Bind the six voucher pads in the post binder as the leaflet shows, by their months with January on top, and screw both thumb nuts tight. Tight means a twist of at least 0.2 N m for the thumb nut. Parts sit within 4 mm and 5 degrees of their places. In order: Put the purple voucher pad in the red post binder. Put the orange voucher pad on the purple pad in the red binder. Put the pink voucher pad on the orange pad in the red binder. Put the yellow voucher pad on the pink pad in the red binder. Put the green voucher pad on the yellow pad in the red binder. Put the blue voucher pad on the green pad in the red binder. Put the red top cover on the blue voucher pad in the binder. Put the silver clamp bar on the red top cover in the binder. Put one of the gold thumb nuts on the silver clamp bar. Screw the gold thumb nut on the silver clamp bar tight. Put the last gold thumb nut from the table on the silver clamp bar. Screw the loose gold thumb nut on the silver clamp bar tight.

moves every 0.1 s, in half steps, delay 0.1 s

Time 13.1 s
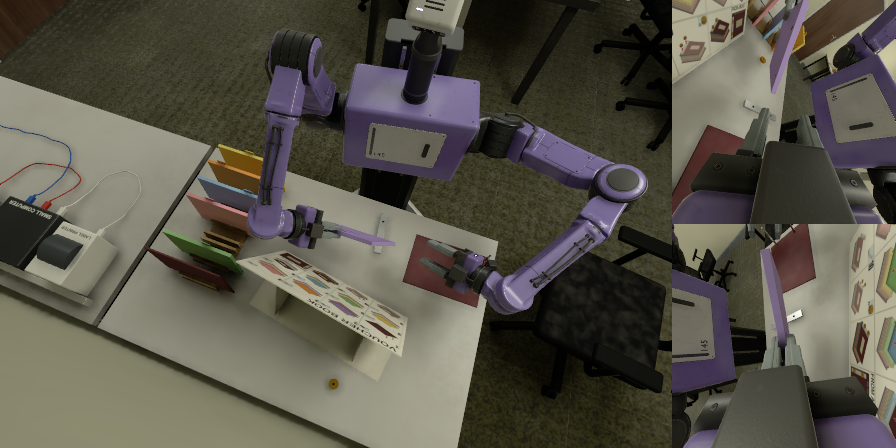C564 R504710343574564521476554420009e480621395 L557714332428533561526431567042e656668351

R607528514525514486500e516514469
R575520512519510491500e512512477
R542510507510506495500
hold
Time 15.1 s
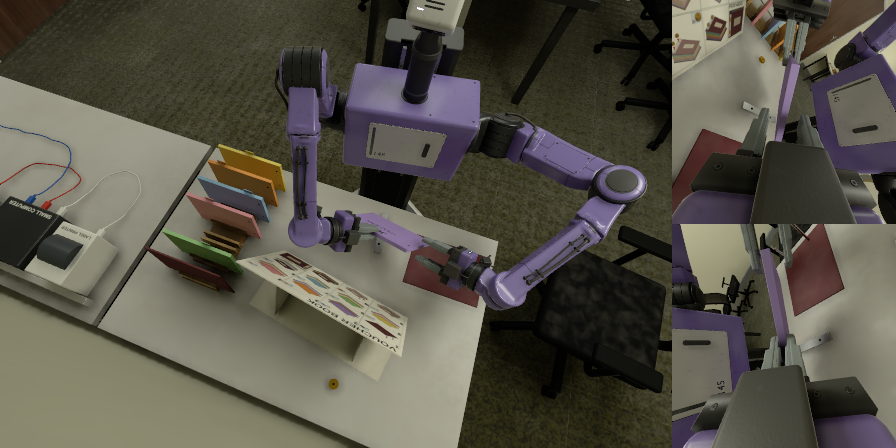C564 R526716346581553525474570433009e483623389 L554716335428532561526431567042e655668350

L483508515
hold
hold
L500500502500500500460
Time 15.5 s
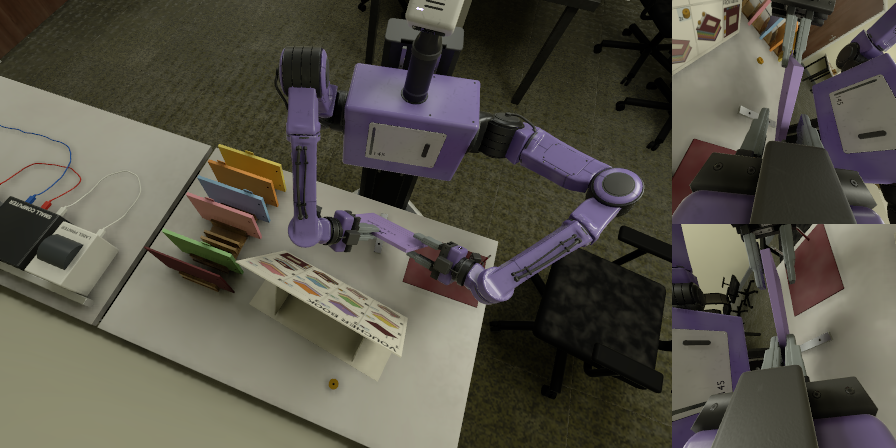C564 R526716346581553525474570433009e483623389 L550718338428532561527431567042e654669349

L500500500500500500460
L500500500500500500466
L500500500
hold
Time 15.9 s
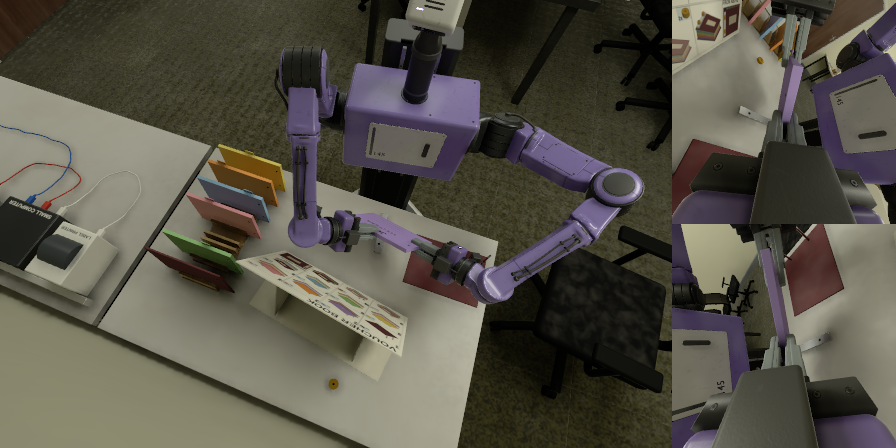C564 R526716346581553524474570433009e483623389 L550718339428532561527431567010e654669349

hold
R500500502500500500533
hold
hold
hold
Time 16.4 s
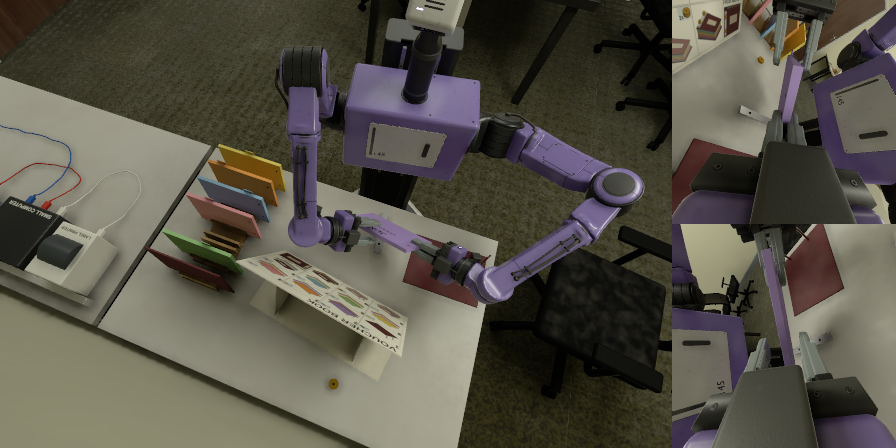C564 R526716346581554524474570433042e483623390 L550719339428532561527431568010e654669349

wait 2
R492494497
R478486494
R450476494496498502500 L506498498504498500500
R412472502489496507500e482486531 L520500495508496499500
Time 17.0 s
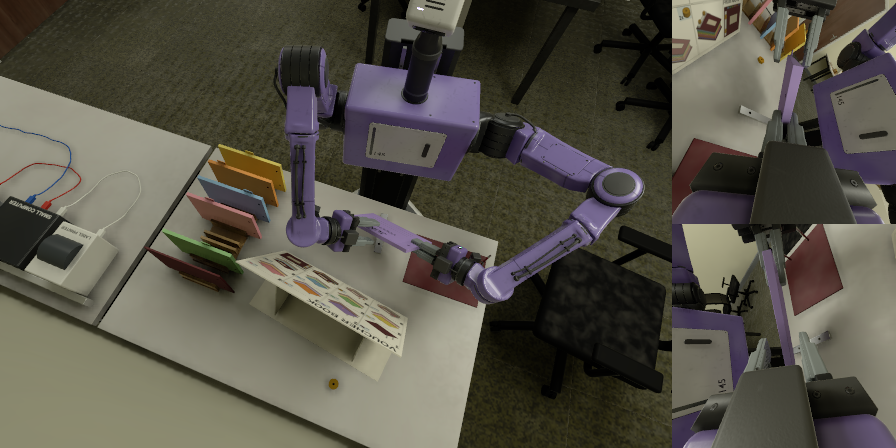C564 R524715346581554524474570433042e482623390 L550718339428532561527431568010e654668349

R380478521483492513500e483480543 L549502492518490495500
R362494550481490517500e488478549 L583506484529482492500
R358508576483488519500e490478551 L614510478539474489500
R359514592484488521500e494480550 L634512476547468487500
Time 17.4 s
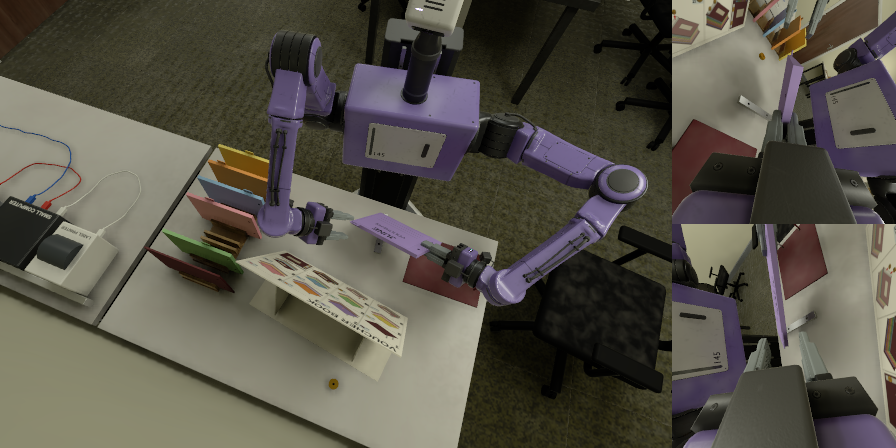C564 R504712350576561522472562426042e479620396 L559719337425529559519424561010e658670352

R360510598486488521500e498480552 L642516476551466486500
R362504602486490521500e517482545 L644522477553464486500
R364498606484490523500e551488522 L638530476551466488500
R366492608484490525500e578496498 L626536477547468487500
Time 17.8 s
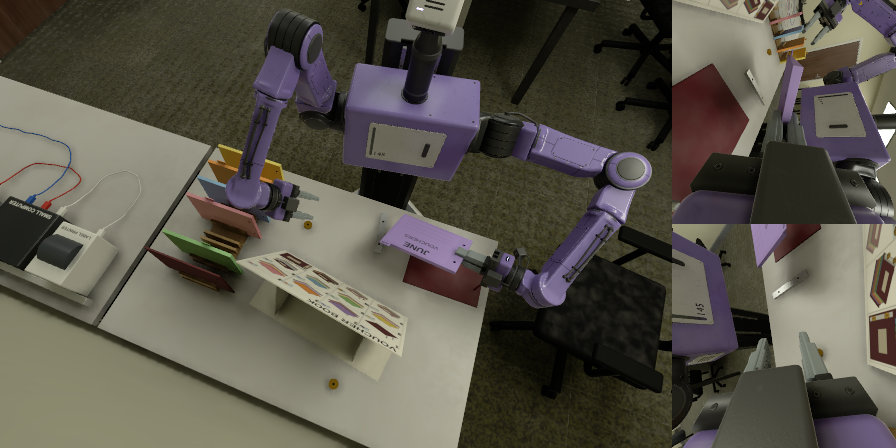C564 R481713365568571520470552420042e478617404 L582722333416520550502408540010e671677367

R366486606482492527500e582504478 L608538480543472489500
R364484602480492531500e560508476 L587536484537474491500
R357486596476494532500e534512470 L563532489533478494500
R349494587473494536500e504512466 L541528493527482494500
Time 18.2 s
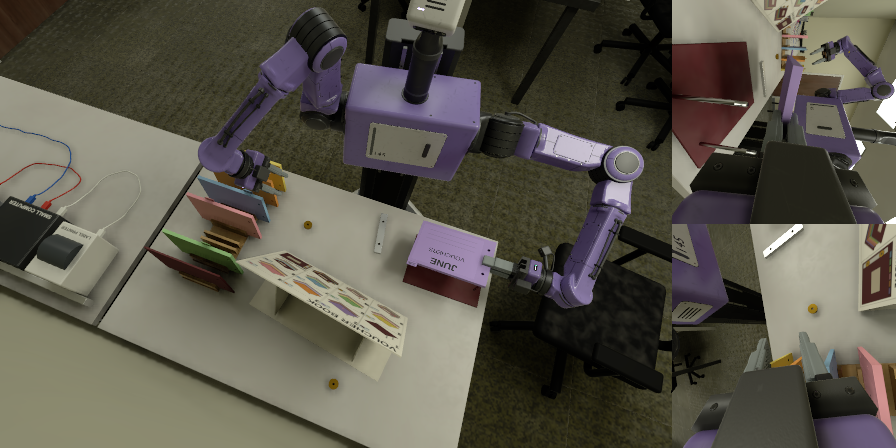C564 R459711382556582514467537413042e489617404 L600728329409515539491402516010e677685378

R346504579473494540500e483518457 L522526496520488495500
R348514571473494542500e465518455 L510524497
R371522561475494540500e460512471 L504520498506498500500
R409524543477496534500e471504492
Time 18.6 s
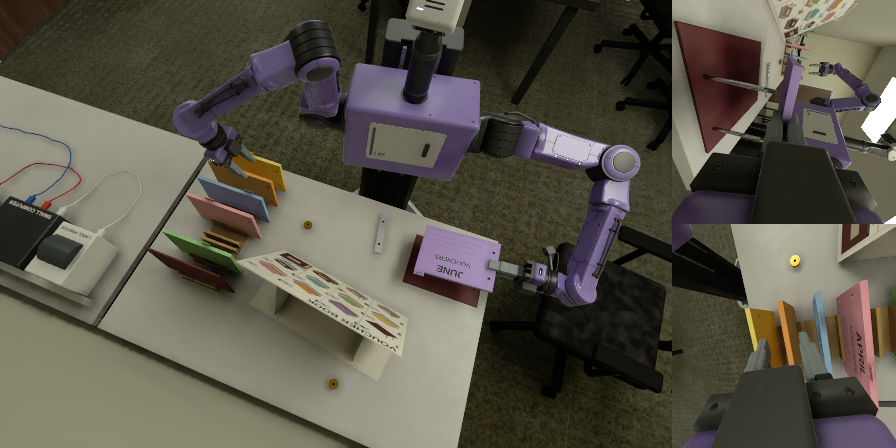C564 R434712395538593500463515408042e487619398 L604733328407513535487401505010e678688381

R446522526484496525500
R475512512491498515500
hold
hold
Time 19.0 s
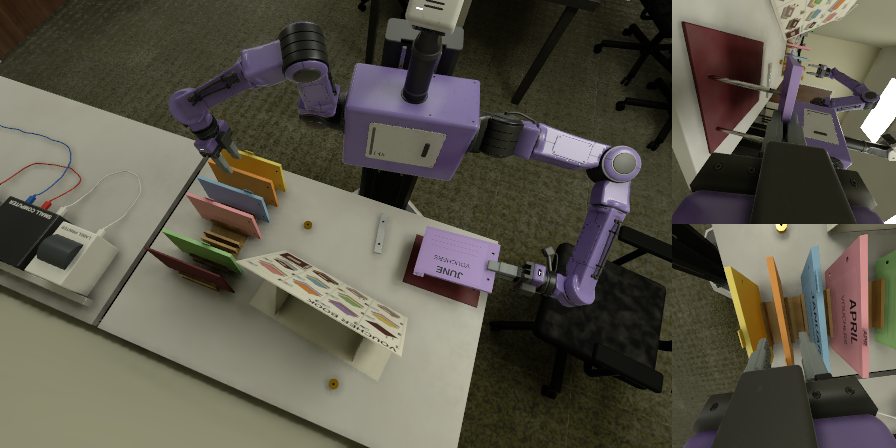C564 R424715399526596492464501407042e483619398 L604734328407513535487401505010e677687380

hold
L500498502
hold
hold
hold
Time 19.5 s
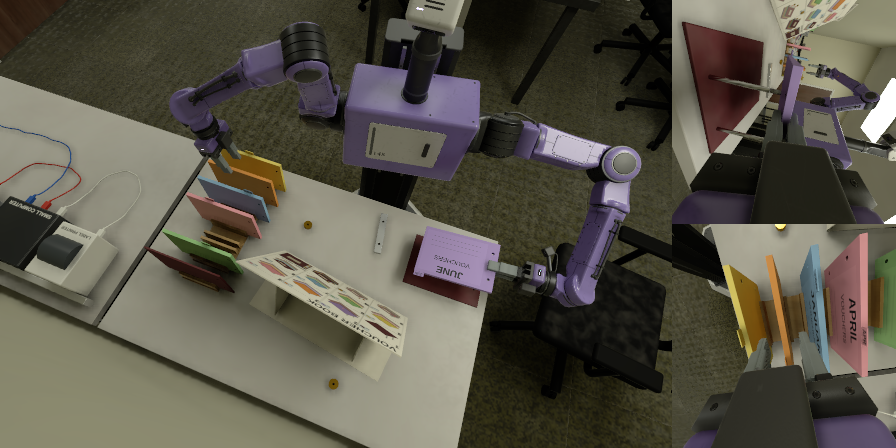C564 R424715399525597492464501407042e483619398 L604734329407513535487401505010e677687380

hold
L500500502502498502500
hold
L502506502
L502508502
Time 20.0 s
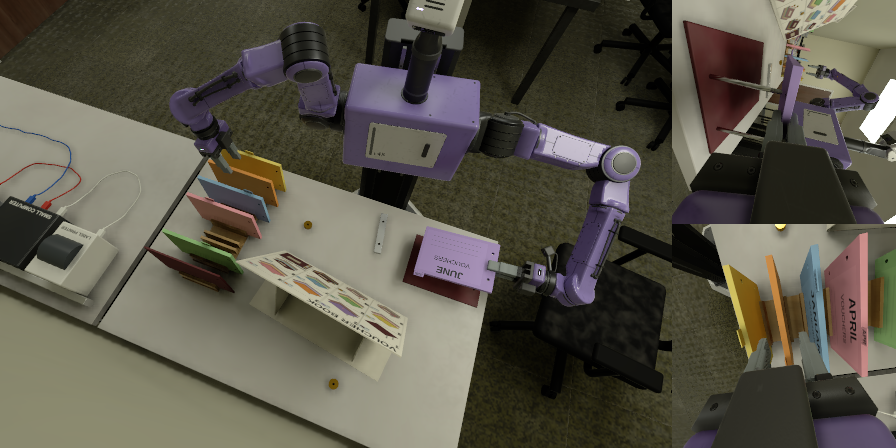C564 R424715399525597492464501407042e483619398 L604734329407513534488401504010e678688380

L500512500
L498512500
L498516502
L498520502
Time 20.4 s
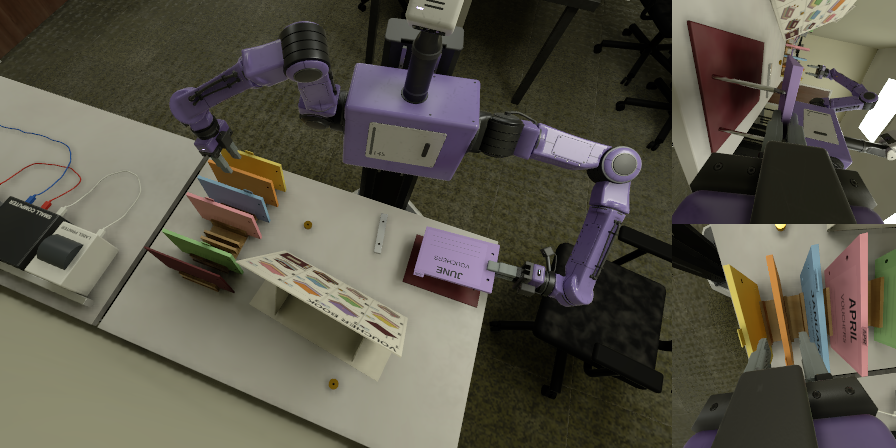C564 R424715399525597492464501407042e483619398 L604735329407512534489401504010e677687379

L500500500
L500500500500500498500
hold
hold
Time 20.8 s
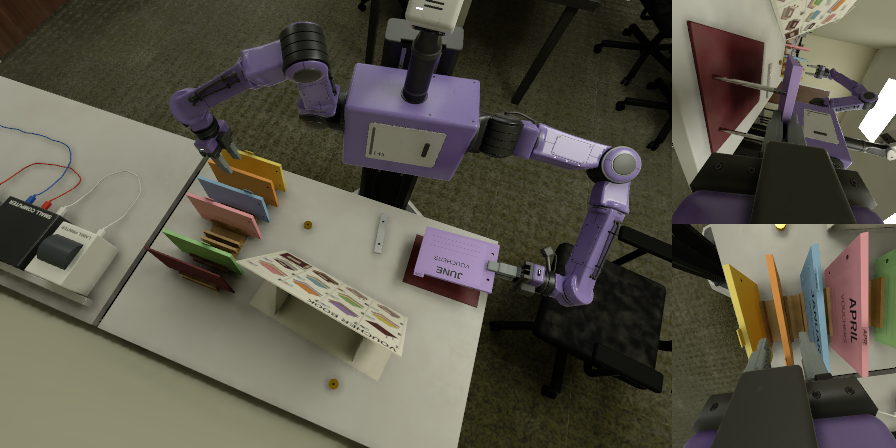C564 R424715399525597492464501407042e483619397 L604735329407512534489401504010e677687379

hold
hold
L498500500
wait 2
L498504502502502500500
L498508502
L498512502
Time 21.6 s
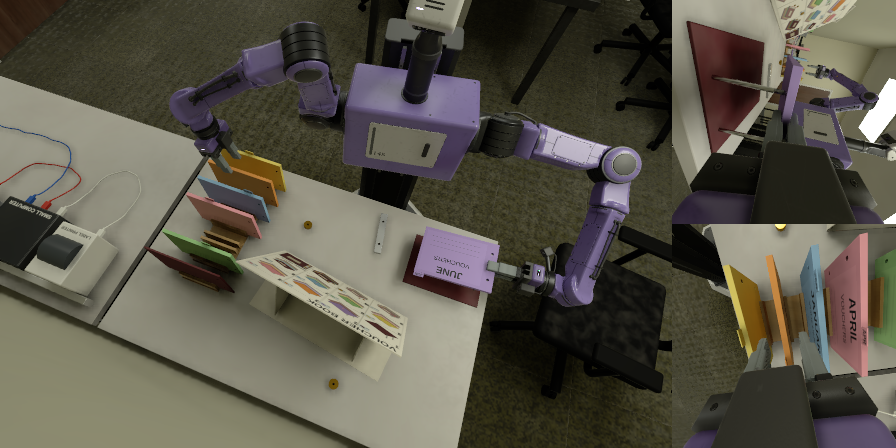C564 R424715399525597492464501407042e483619398 L604735329407512534489401504010e677687379

L498518502500500498500
L500500500500500500500
L498500500500500498500
hold
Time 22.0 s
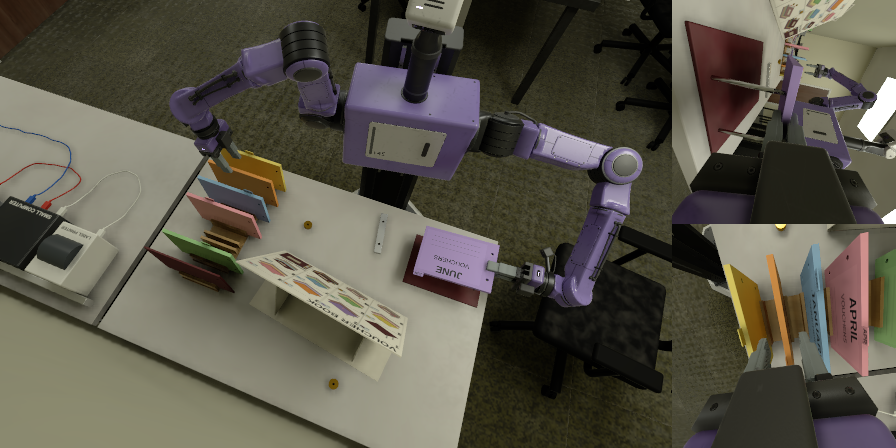C564 R424715399525597492464501407042e483619397 L604735329407511535490401504010e677686378

hold
L500500500
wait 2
L502498502500500500500
hold
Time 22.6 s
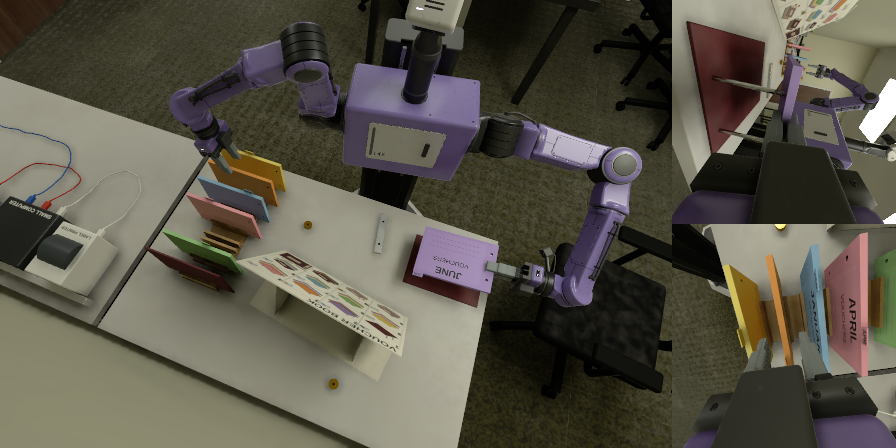C564 R424715399525597492464501407042e483619398 L604735329407512535488401504010e677687379

L502500502
L502504500
L500508500
L500512500
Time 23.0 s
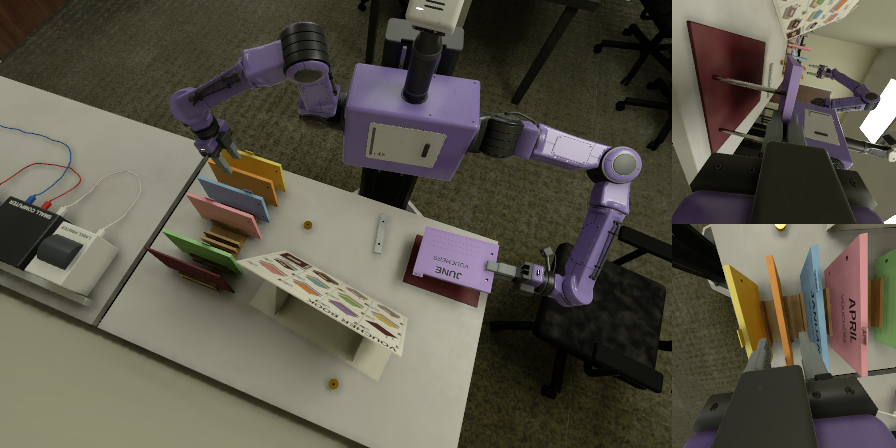C564 R424715399525597492464501407042e483619398 L604735329407513535488401504010e677687379

L498512500
L500512502
L500512502
L500512502
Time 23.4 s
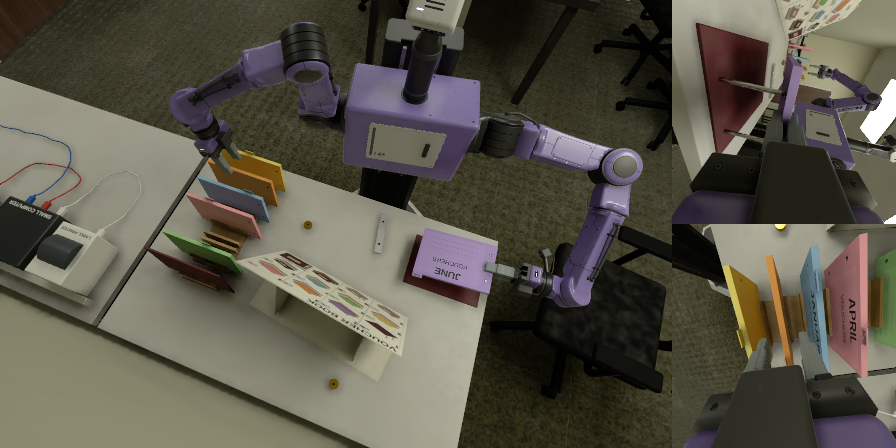C564 R424715399525597492464501407042e483619398 L604738329407513535488401504010e677686377

L500512500
L500514500
L500514500
L500514500500500500500
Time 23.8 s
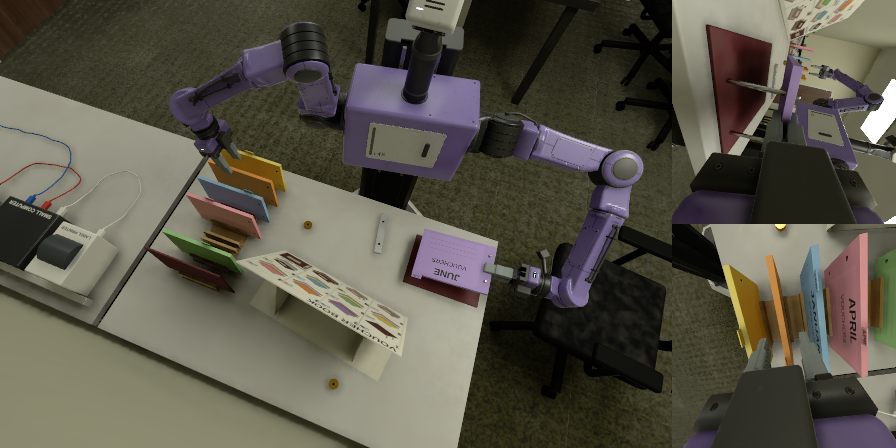C564 R424715399525597492464501407042e483619398 L604740329407513535488401504010e676685376

L502514500
L502514500
L502514502
L500514500500500500500
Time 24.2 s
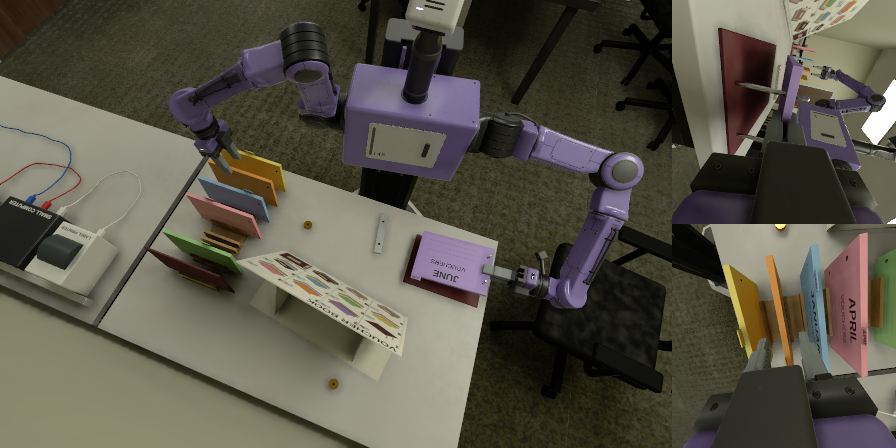C564 R424715399525597492464501407042e483619398 L604743329407514535487401504010e675685374

L500514500
L500514500
L500514502
L500512500500500500500
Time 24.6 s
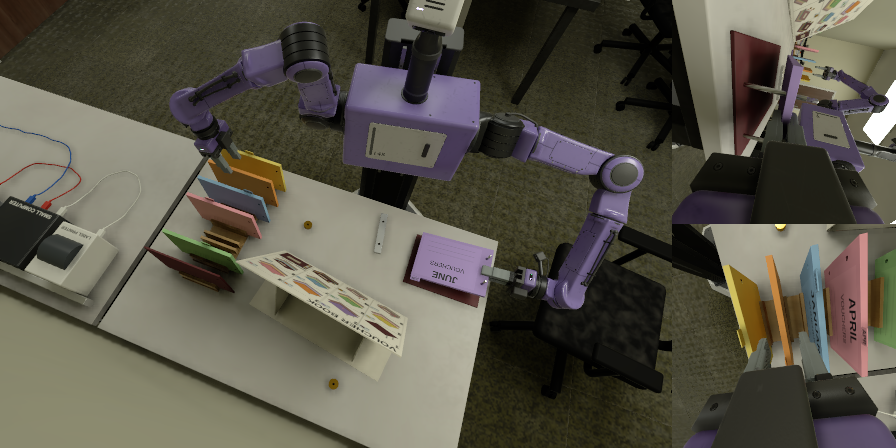C564 R424715399525597492464501407042e483619398 L604745329407514535486401504010e674684372

L500512500
L502512500
L502514500
L502514500
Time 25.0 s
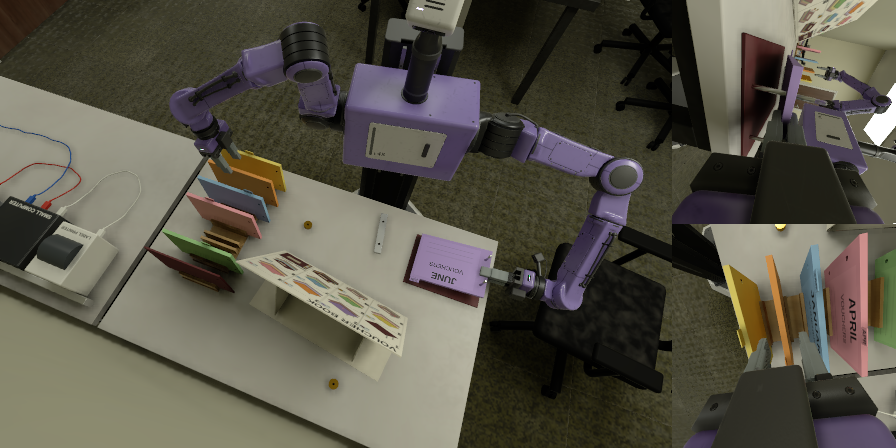C564 R424715399525597492464501407042e483619398 L604748329407515535486401504010e673684370

L500512502500500500500
L500508500
hold
hold
